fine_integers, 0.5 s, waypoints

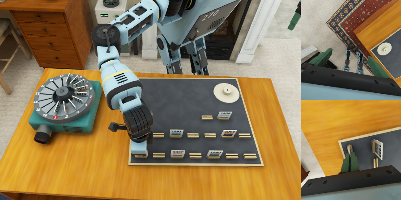R 427 -641 59, 0 0 -100, -83 56 0, 3. L 407 145 284, 0 0 -100, 0 -100 0, 110. Base. Camera 736 -804 818, -50 34 -80, 56 83 0
42703,-64063,5857,-14804,27701,-81,266,40734,14509,28396,31409,23,-1,11000,0,0,0

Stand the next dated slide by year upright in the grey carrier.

42729,-64190,6860,-14777,27718,25,0,40734,14534,28398,31409,21,-2,11000,-24,-106,3
